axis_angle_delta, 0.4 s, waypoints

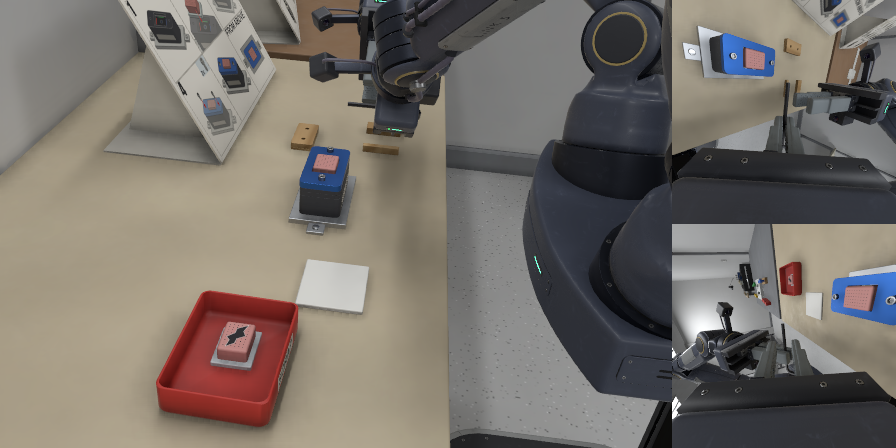R 409 -88 182, 0 94 -34, -1 -34 -94, 21. L 378 -52 171, 5 -77 -64, 0 -64 77, 4. Base. Camera 376 770 521, 6 -84 -54, -99 -12 6

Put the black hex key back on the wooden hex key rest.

right position: -0.1 0.9 -0.3; gripper: 1.8
left gripper: 0.0
base: 0.0 0.0 0.0
